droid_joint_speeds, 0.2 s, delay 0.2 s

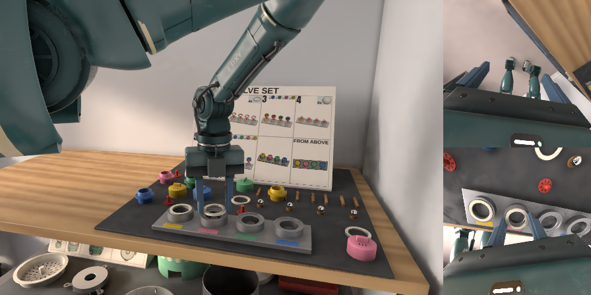R joints 5 115 -39 124 -85 50 -149, 274 -443 874, 0 1 -100, -14 -99 -1, 45. L joints 98 37 -79 111 -78 103 -105, 398 124 1057, 0 0 -100, 0 -100 0, 110. Torso joints 381. Base. Camera -245 -308 1141, 93 -27 -26, -28 -96 -1

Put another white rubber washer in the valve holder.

[-0.01, -0.01, 0.00, -0.01, -0.01, 0.00, 0.01, 0.46, 0.00, 0.00, 0.00, 0.00, 0.00, 0.00, 0.00, 0.00, 0.000, 0.000, 0.000, 0.00]
